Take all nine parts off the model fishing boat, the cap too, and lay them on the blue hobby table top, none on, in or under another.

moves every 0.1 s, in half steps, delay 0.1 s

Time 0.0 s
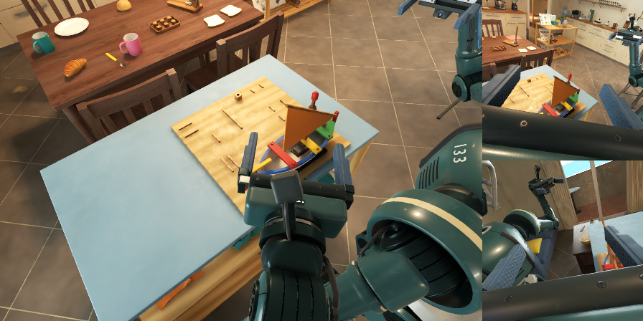C555 R600581401429508430431510572110e668641414 L518576312515512598599506484110e503645252

hold
B497503501
B491510503
B482518506
B476525508
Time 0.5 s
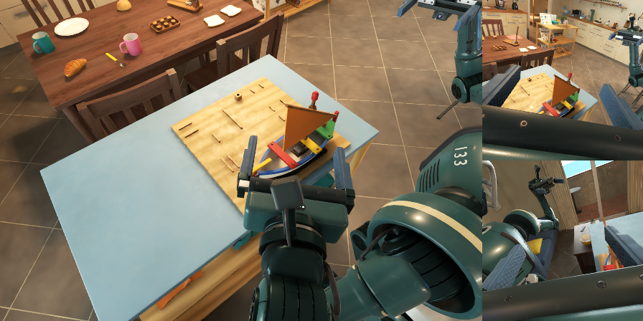C555 R599581398429508430430510571110e667641412 L517576309515512598599506484110e502645250

B473528509
B475526508
B480519506
B489510504
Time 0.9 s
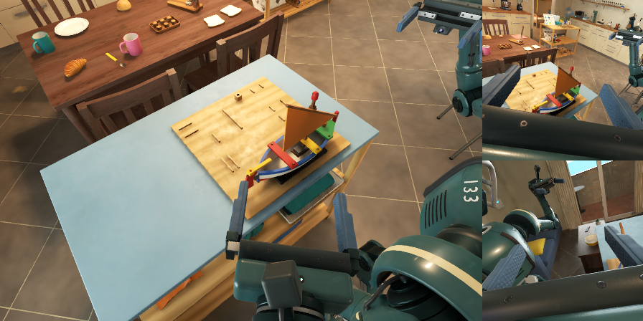C555 R594580382431508428429510569110e662641398 L514576290512512599599506487110e501645232

hold
hold
hold
hold
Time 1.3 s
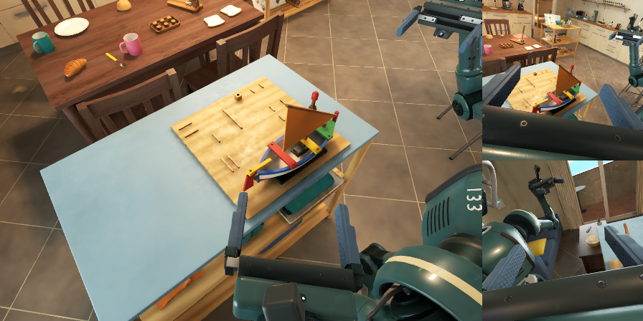C555 R593581380431508428428510569110e661641395 L514576288512512599599506487110e501645228

hold
hold
R499502501500502500460 L500504506500502500460
R484512501501510493460 L501522530500506500460
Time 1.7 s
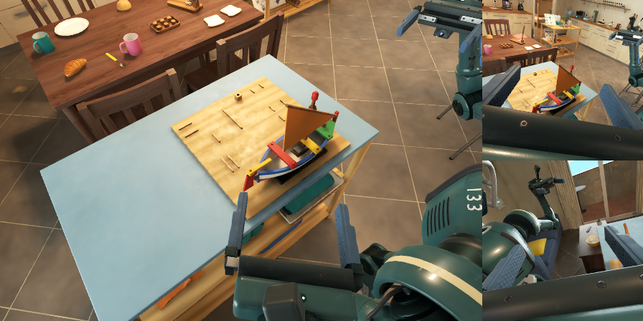C555 R593581380431508428428510569109e661641395 L514576288512512599599506487110e501645228

R470524504503520486460 L501544558501514499460
R462532507504528482460 L502560579501522499460
R463534508506532480460 L501566586501526499460
R463532508506534480460 L503568589501528499460
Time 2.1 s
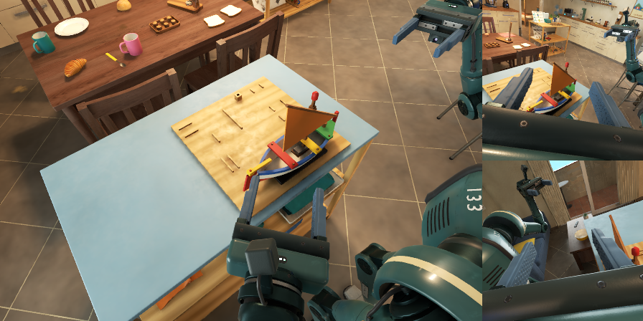C555 R587586381422517439441515580073e664640395 L514586301524511597597505476074e504652232

R463532508506534480500 L503570589501528499460
R463532508504534479500 L503570589501528499465
R466532508504534479500 L502570588501528499500
R467532507506534480500 L501570589501528499500
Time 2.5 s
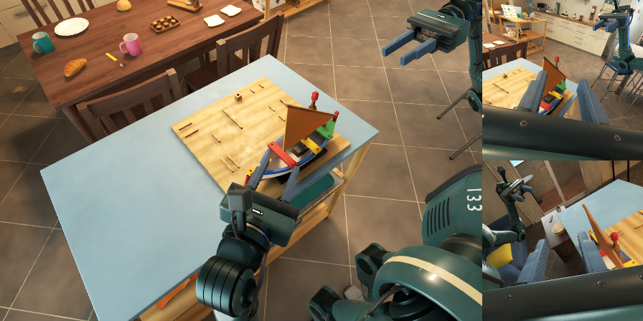C555 R579592383414532461465519592038e669637396 L515600319543510590590504456038e509661239

R469532508506534480500 L501570589501528499500
R467534510504534479500 L501570589501528499500
R467532510504534479500 L501568589501526499500
R469532508506534477500 L501570589501526499500e504508575
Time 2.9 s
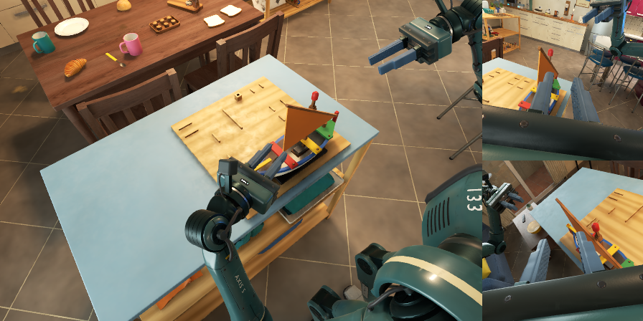C555 R572599385413546485493519598038e670631398 L515615338561508579579504439026e511665250

R469532508507532479500 L499570588501526499500e503502581
R469532508506532480500 L499570588500528500500e502494582
R469532508504534479500 L499566585500526500500e499486582
R470532507504534479500 L499556571500520500500
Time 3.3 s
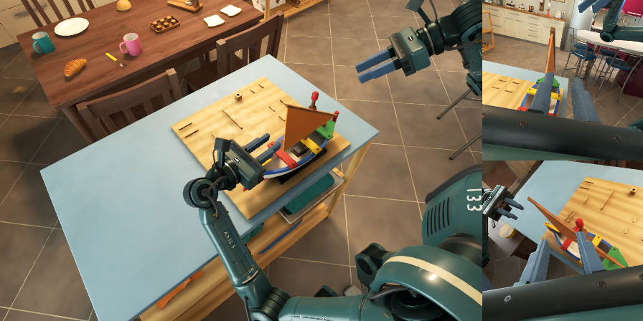C555 R566605386419558504516514598038e663625401 L515628354573507568568504426026e511665266

R472530508504534479500 L498542552500512500500
R472530508506534477500 L498522530
R472530508507532479500 L498508510
R474528505506526483500
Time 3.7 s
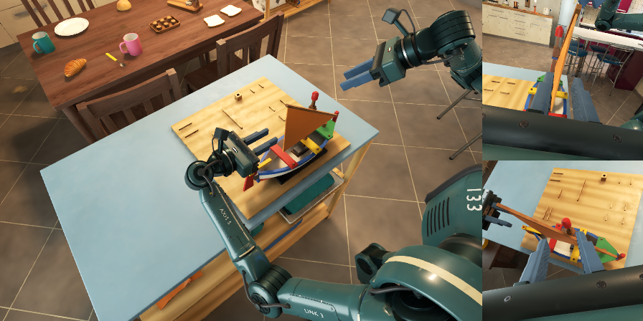C555 R559612388435570528544505590038e650619402 L515637366580506559559504420026e512663277

R477524503503520489500
R486514503501512493500
hold
hold
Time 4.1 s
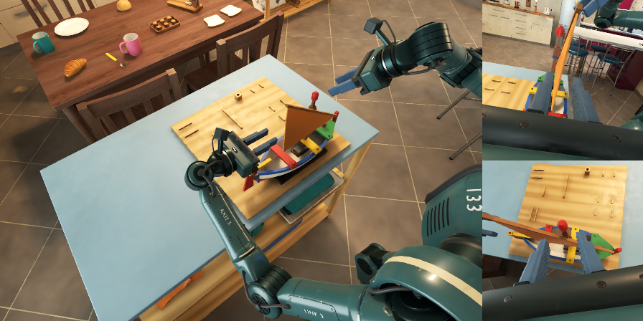C555 R555616389444574537555500583038e640616402 L515637366580506560560504420026e512663277

hold
hold
R482518510 L524500519
R466538519 L549502536500498500500
R459550524 L563502547
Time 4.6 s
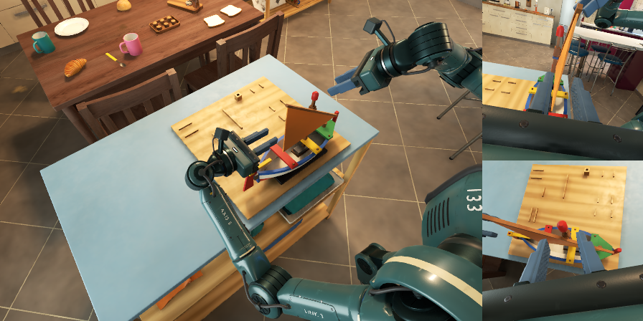C555 R554617390444574537555500583038e640617401 L516637367580507560560504420026e512663278

R462546524 L560504547500498497500
R470538518 L546502536
R481526513 L531502523
R491512506 L515500510
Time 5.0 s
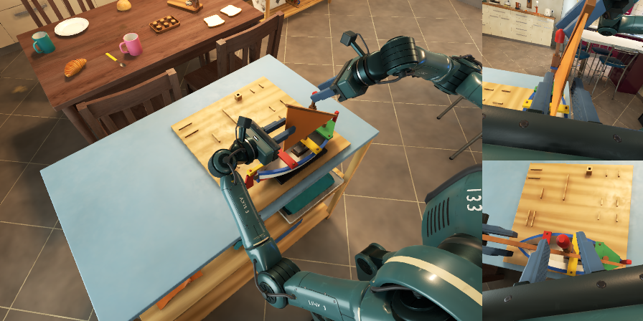C555 R546627395445575537555500583038e638622400 L528637376579506561561503421026e517665282

hold
L500500500
R500500500500500500462 L500500500500500500474
hold
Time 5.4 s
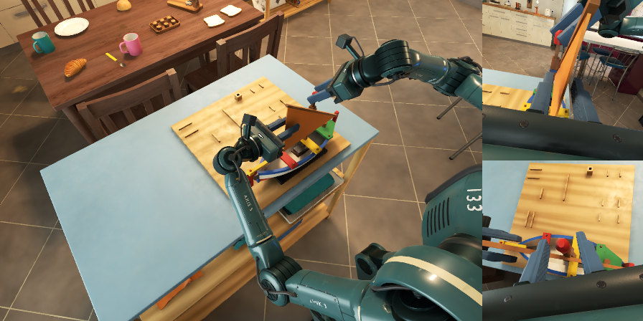C555 R545628395445575537555500583038e638622400 L530637377579505561561503421026e518665283

hold
hold
hold
hold
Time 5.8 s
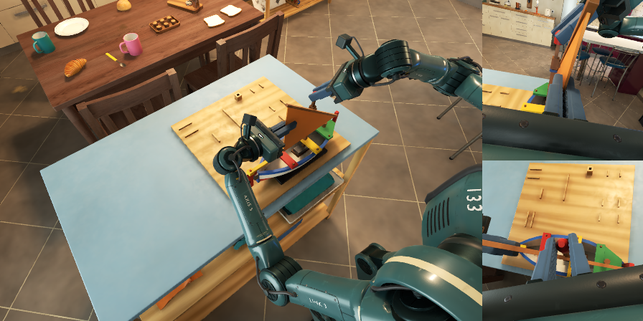C555 R545628395445575537555500583017e638622400 L530637377579505561561503421003e518665283

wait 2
R500494500
R500488500
R499478499 L500502500
R500470500 L500502500
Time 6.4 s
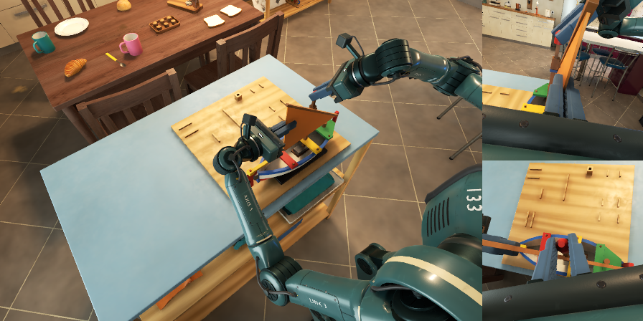C555 R545628395445575537555499583017e638622400 L530637377579505561561503421003e518665283

R510462507 L500490500
R521458519 L500474500e498494510
R538466533 L500458500
R552478544 L500448500
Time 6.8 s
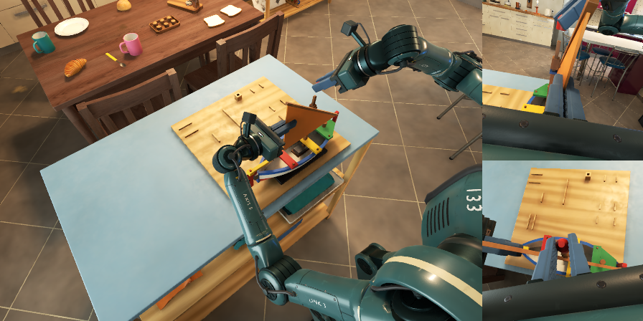C555 R547620397444575537555500584017e638618401 L530635377579506561561503421003e517665284

R559490551 L499444499
R556496549 L499444499
R548498540501500499500 L499446499
R535500530 L501454499
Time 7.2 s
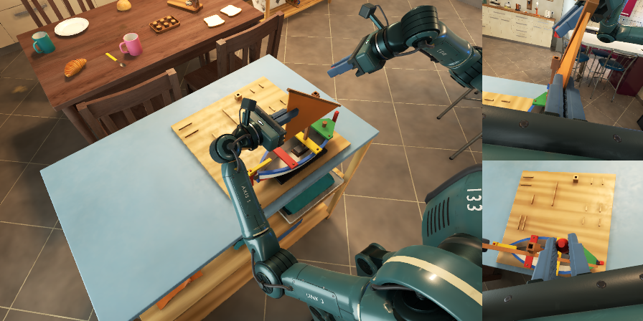C555 R559617407444575537555500584017e650618402 L530624377579506561561503421003e514661287

R518500516 L500472500
L500490500
hold
R500500500
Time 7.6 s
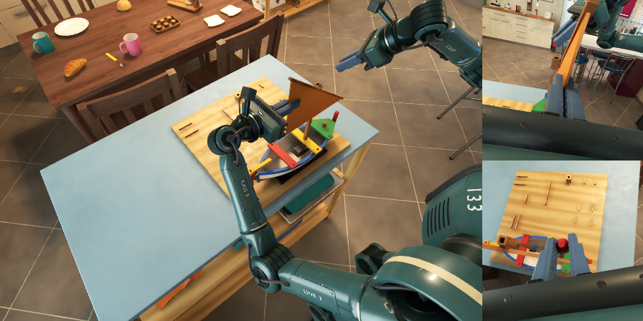C555 R564617410445575537555499584017e655618402 L530618377579506561561503421003e513658288

R501506504 L499500496500498500500
R511530523500504500500 L489504469500494494500
R519558543499506501500 L478510438499488487500e510538439
R525578557499508501500 L467514418496482479500e519550417
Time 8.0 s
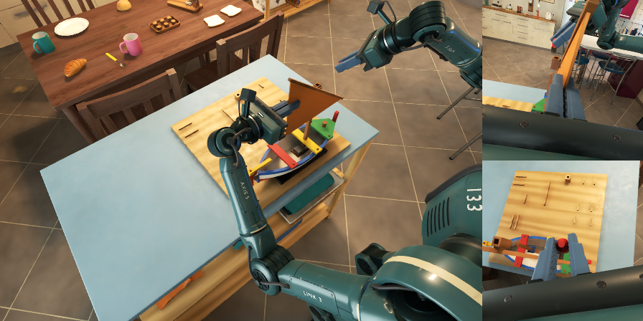C555 R564619412445575538556499583017e657619402 L529618375578504562562502422003e513660286

R529588564499510501500 L463516413495478472500
R529594564500510500500 L456520415495476469500
R529598561500510500500 L451524416496476467500
R526598558499510501500 L446526419496476467500
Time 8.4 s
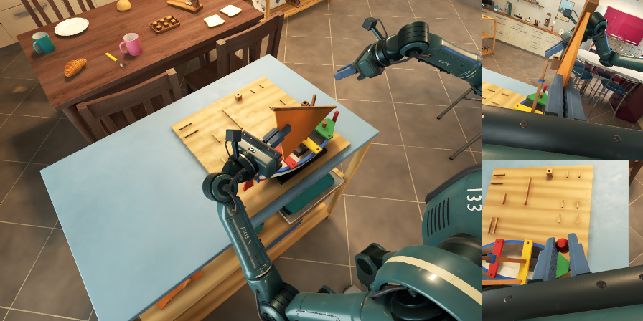C555 R570637425447575540561500579017e668627399 L521621357567494574573488432003e518670267

R525600554499510501500 L443530422496476467500e553530423
R522602551501510501500 L440532424496476470500e554524433
R521606547501512501500 L437536427496476470500e554520438
R518610538499512501500 L433538429496474467500e551514444
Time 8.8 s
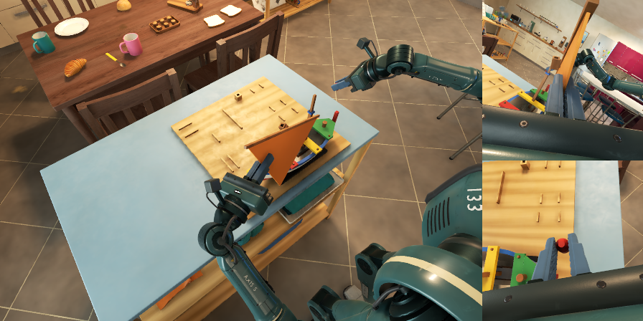C555 R575658437450575544566501575017e674634395 L510627341551483584579469446003e528676250

R515612533499510501500 L430542431496474467500e549510452
R511612526499510501500 L426544436496476467500e543506461
R508610517499510501500 L424548440495476469500e536504468
R506596509500508500500 L424550443495474469500
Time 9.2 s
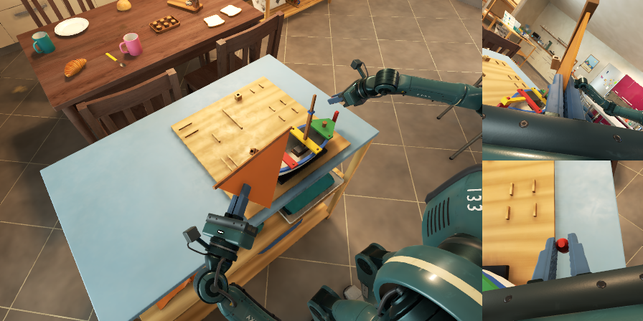C555 R579682444453575547572502569017e675641392 L495636326530477592578450462003e538678239

R504576504 L423552444495474469500
R500550500 L421552448496474470500
R500530500500500500516 L418556451496474470500
R499514499 L418558454495474469500
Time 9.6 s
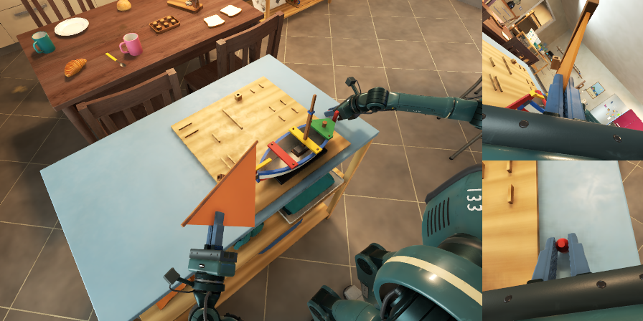C555 R580698446455575549575502567017e673648389 L479646314507476597570432478003e543678234

R500504500 L418558457495476469500
L420560461495476469500
L417562464495474469500
L414566467495474469500
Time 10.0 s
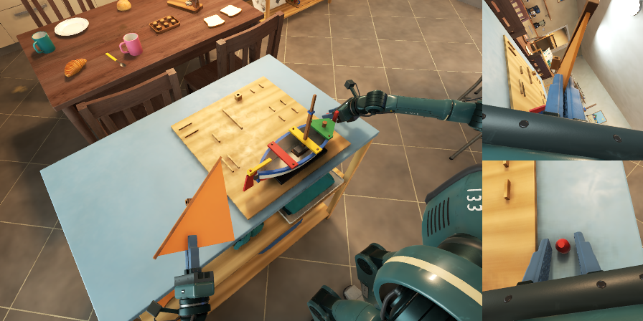C555 R579700445454575549575502567033e673648388 L462659305485480597556417491003e542678232

L415568471496474470500e480498511
L418570474495474469500e477498517
L418572477495474469500
L420576481495476472500
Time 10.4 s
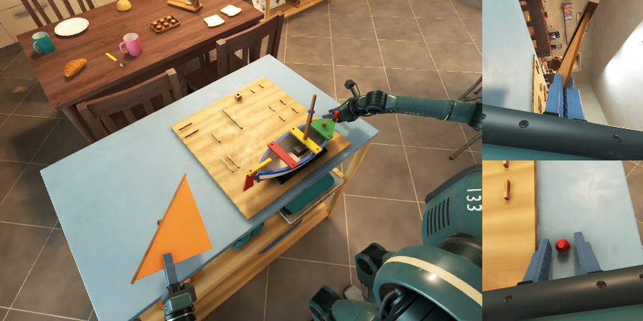C555 R579700445455575549575502567033e673648389 L444673299464489593536407503003e538677234

L427578485495478474500
L446572491496484482500
L472562497
L489546500500498497500
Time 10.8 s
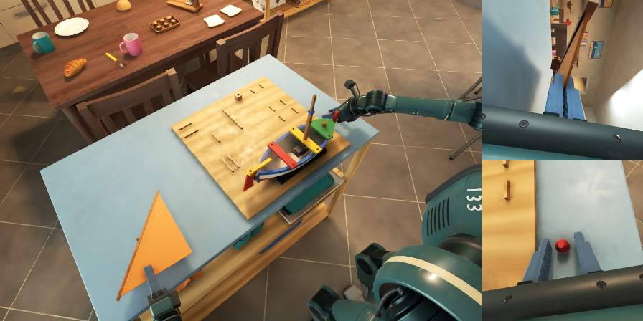C555 R579700446455575549575502567033e673648388 L429688295450500586518402510003e531675238

L497528500499500499515
L500514500499500499510
hold
hold
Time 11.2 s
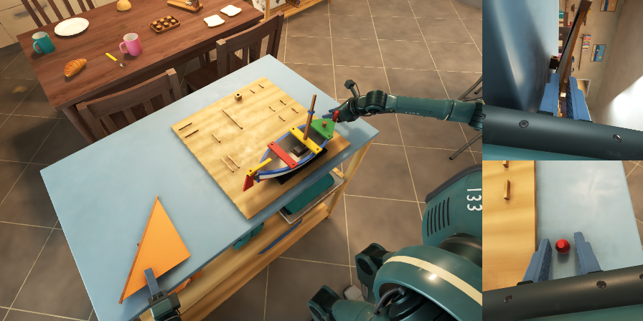C555 R579700446455575549575502567033e673648388 L428695295449501586516402511011e528675241

hold
hold
R504478496 L510500482
R509454489 L524500462
R516422479500498500500 L543496441
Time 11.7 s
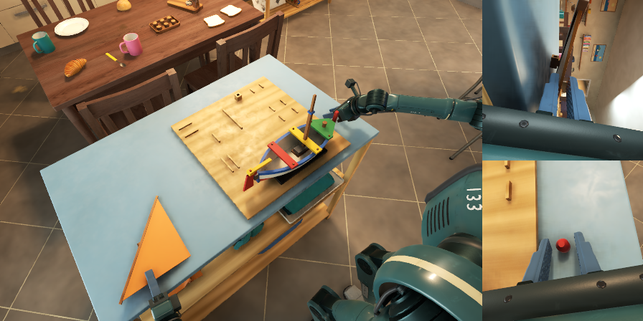C555 R580697445455575549575502567033e673648389 L429696293449501586516402511013e529675240

R522404465499496499503 L557488438500502503500
R523398452500494497500 L564472477498512513500
R525404439500494497500 L566458525496522521520e535508488
R520414427500494497500 L563454553496526527500
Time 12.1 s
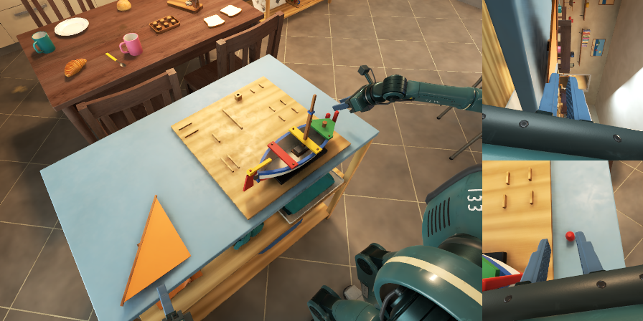C555 R584678437454575548573501569036e681641390 L441691285454499589522403511013e539676231

R518424412497492497500 L562454557494528528500
R507438401497492497500 L559458557494528528500
R492454395500494497500e491492508 L559460557496528527500
R460476402500494497500 L557462559496528527500
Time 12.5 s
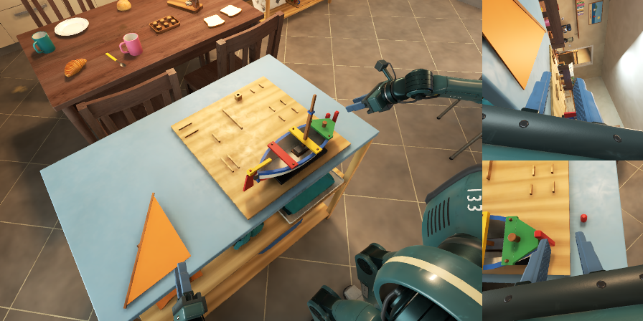C555 R587663418453576545569500572036e687634390 L454682297472496596543410509033e543677231

R434496419499494499500 L557464559493528527500
R424508451499494499500 L556464560493530527500
R435510482 L557464559496530527500
R462508498 L559464560496528527500
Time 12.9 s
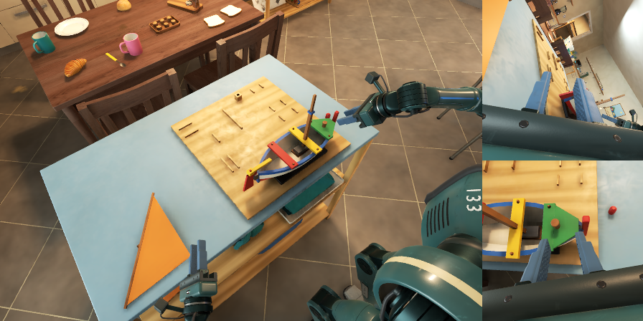C555 R574662405452576543567499575036e674640393 L466675310493497600561420502033e542677230

R486502500 L559468560493528527500
L557468559493528527500e477496514
L556470560496528527500
L557472561496528527500
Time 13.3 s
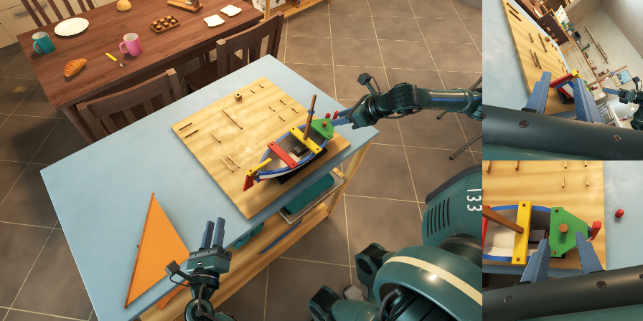C555 R571662404452577543566499575036e668641394 L478668322513503599574434492033e537676232

L556472560493528527500
L557472559493528527500
L557476559494528525500
L556476560496528527500
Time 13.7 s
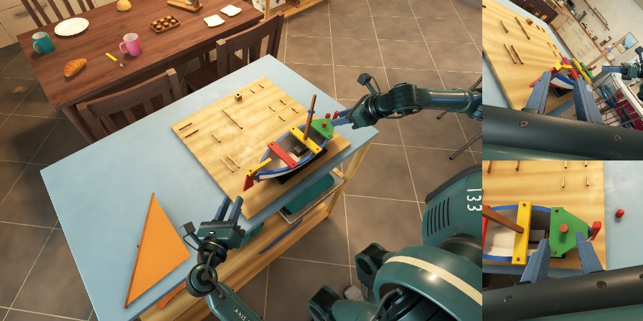C555 R571662404452577543566499575036e668641394 L491662335532511594583448478033e530674236

L556476560494528528500
L556478560494528528500e459486549
L555480558493526527500
L555480561494526525500
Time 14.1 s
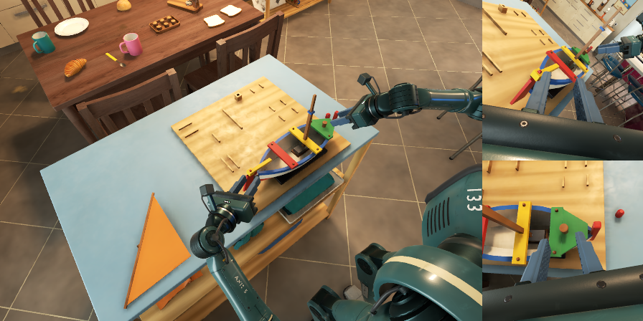C555 R571662404452576543566499575036e668641394 L502658348547523585586464463033e521672244

L555480561494528525500
L555482561494528528500
L553484560494528528500
L553484560493528527500
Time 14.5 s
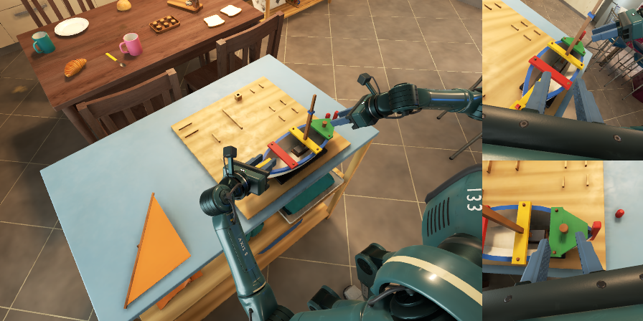C555 R571662404452577543566499575036e668641394 L514654361557537574582479447033e513667258

L555486561493528527500e484470589
L555488561496526527500
L553488563496526527500
L553490563493528527500
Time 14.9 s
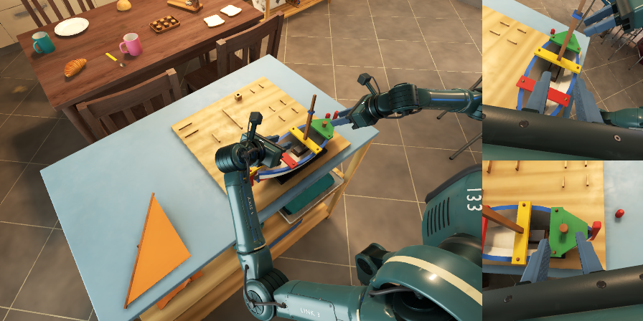C555 R571662404452577543566499575036e668641394 L526651374562551560573491432033e509660276

L552490561494526525500
L546492556496518518500
L538494547498510513500
L521498527
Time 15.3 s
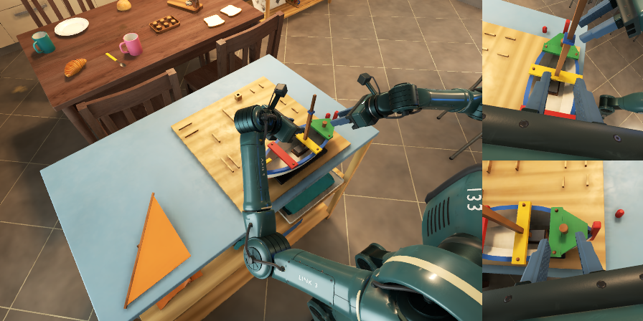C555 R571662405452577543566499575036e668641394 L536649386561563547562499421033e509651293

L507498510
L500500500
hold
R499504501 L501504501
